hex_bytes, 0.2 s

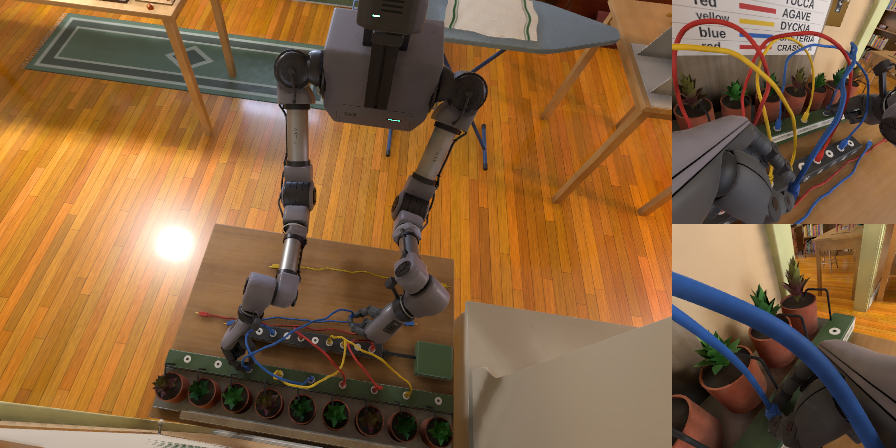R -198 1093 175, 31 72 -63, -95 22 -22, 0, tips 15 36 124, 21 56 125, 5 45 63, -12 43 56, -28 40 50. L 83 1011 281, -55 72 41, 39 -21 90, 0, tips 10 -39 123, 21 -57 125, 5 -45 63, -12 -43 56, -28 -40 51. Base. Camera 1158, 3 87 48, 100 -3 0

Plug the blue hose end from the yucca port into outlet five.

800800800800800800FF87F27FC80080C80680A800800800800800800800800800800800800800800800FEB800800800800800800800800800800800800800800800800800800
